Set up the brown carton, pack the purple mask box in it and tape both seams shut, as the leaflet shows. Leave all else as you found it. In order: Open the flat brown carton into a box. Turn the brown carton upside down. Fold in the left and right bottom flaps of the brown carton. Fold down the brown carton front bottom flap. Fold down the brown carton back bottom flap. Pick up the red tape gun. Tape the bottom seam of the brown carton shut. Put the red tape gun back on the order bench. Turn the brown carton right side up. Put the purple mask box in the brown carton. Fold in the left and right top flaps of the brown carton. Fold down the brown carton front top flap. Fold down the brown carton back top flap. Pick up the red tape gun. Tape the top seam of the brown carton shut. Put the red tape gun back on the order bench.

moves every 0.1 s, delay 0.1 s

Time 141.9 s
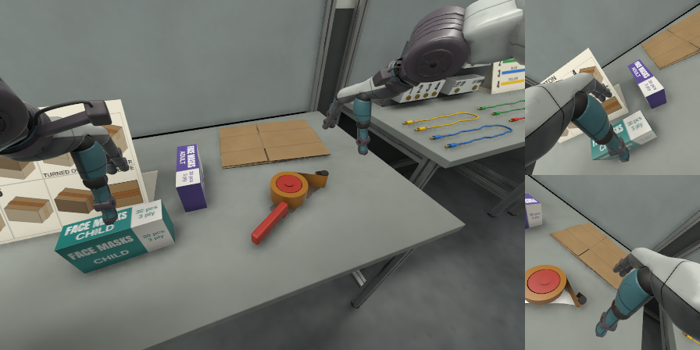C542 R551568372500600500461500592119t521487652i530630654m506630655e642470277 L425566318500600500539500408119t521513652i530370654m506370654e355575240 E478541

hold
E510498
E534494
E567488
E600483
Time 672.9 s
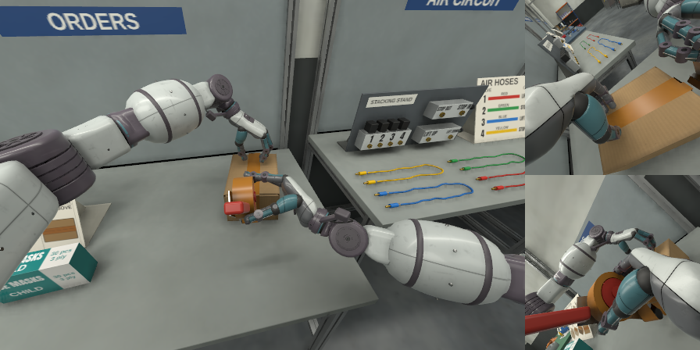C539 R488589345400503495495481598107t518490653i529620656m505615655e643582270 L487600407498600500400498501043t520473653i530410655m506411654e400550319 E500538

R483495484499487492500t505533505 L492473495500499500500t501501500i500500499m500498500e490485497
R482496488499487490500e491511505 L486475493500498500500t500505500i500496499m500495500
R482496491500488490500e484531500 L482477490500497499500t500508500i500492500m500492500
R484495494500488489500e482530503 L478479486499496499500t500510500i500489500m500490500
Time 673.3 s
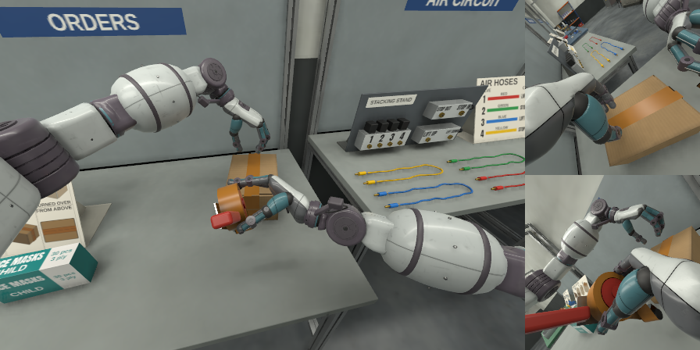C539 R481588337405516475473484595107t520490653i529621656m505614655e641583273 L483588405498600500400498499047t521476653i530408654m506408654e395545318 E500538

R486495495500489488500 L473479484499496499500t500511500i500489500m500489500
R486491497501490488500 L470481483500495499500t500512500i500489500m500489500
R487492498501492487500 L467485481500494499500t500512500i500489500m500489500
R489491500502493487500t505533505 L467487481499494499500t500512500i500489500m500489500e465494478
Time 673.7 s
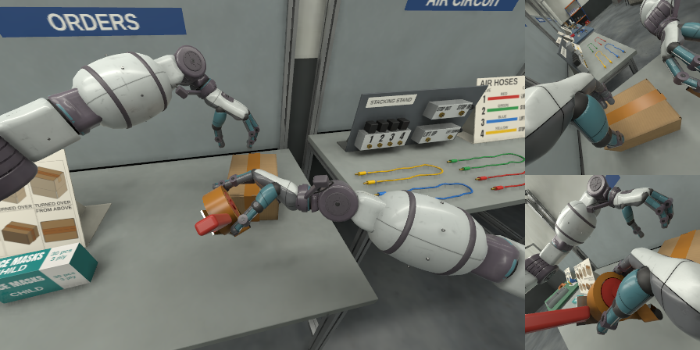C539 R475587334412530462458489590107t520490653i529621656m506615655e635587278 L473580399499600500400499493071t521487653i530396654m506396654e382542311 E500538

R491489502503495487500 L467488481499495499500t500511500i500489500m500489500
R492490502503496487500 L468490481499495500500t500511500i500489500m500489500
R494489504504497486500 L469490481500494500500t500511500i500493501m500489500
R495491504504498486500 L469493481500494500500t501511499i500490499m500489500e471496474
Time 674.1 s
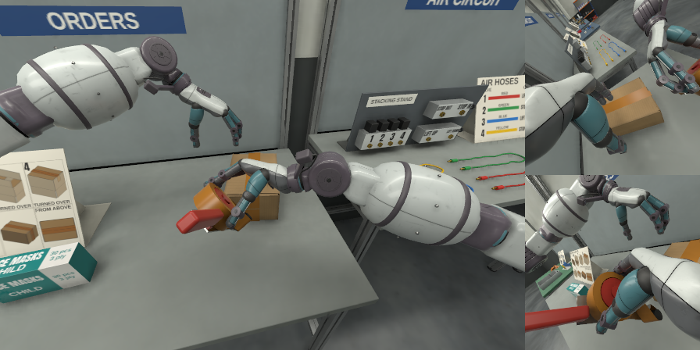C539 R471583334424549457448496586107t521490653i529621656m506614655e631578288 L458574389500600500401500484104t521504653i530380655m506380654e368540301 E500538

R496491505504500486500 L468494481499495500500t501510497i500490498m500489499
R497493506505501487500 L468495480499495500500t501510496i500488496m500489497
R497496505506501487500 L470498480499494500500t500512494i500489494m500489495
R497496506506502486500 L470498481500494500500t499513493i500486492m500489493
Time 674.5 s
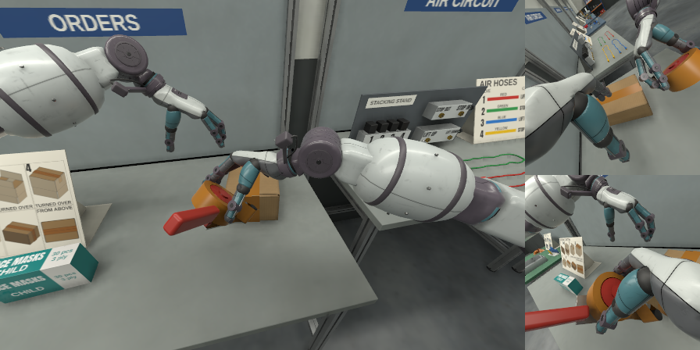C539 R470582337436566461448500585107t522490653i529621656m506614655e627569296 L444573381500600500403500475119t522517650i530367652m505366653e356540290 E500538

R497497506506503486500 L470498481500494500500t500511493i500487491m500489492e476497471
R496501505506503487500 L470499480499494500500t499511493i500489492m500489492
R496503505506503487500 L470499479499494500500t500511492i500490491m500489491
R495506505506504487500 L470499479500494500500t500511490i500490491m500489491
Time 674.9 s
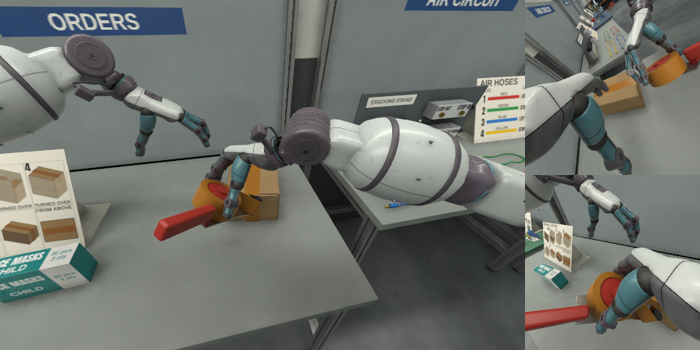C539 R469582340449580470452502588107t522490653i529621656m506614655e621561303 L432572373500600500406500467119t521532642i530352642m505352643e346539278 E500538

R495511505506504487500t502533504i498489501e482485516 L470500479500494500500t500510490i500489490m501490491
R493515503506504487500 L470501478499494500500m501492493e481497467
R492518503506505487500 L471501478499494500500t500504496
R490521501506505487500t501531504m501489500 L472500478500494500500m500498498
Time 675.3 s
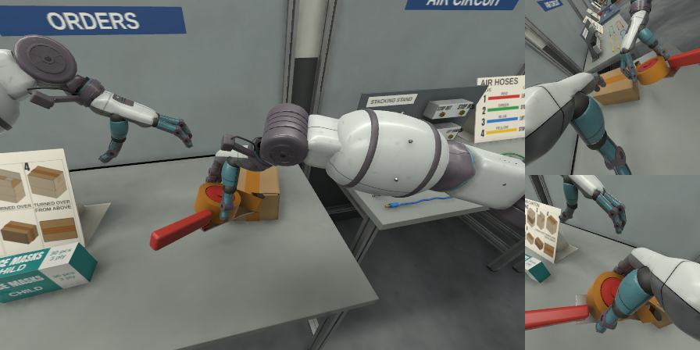C539 R467588342463591480458503591106t523491653i529621656m506614655e614555309 L419571363500600500409500458119t521543631i530341631m506341633e338538264 E500538

R489525501506505488500 L471501478500494500500
R488529500505504488500e470499515 L472501478499494500500
R487532499505504488500 L474501478499494500500
R488531499505504489500 L477501481500494500500
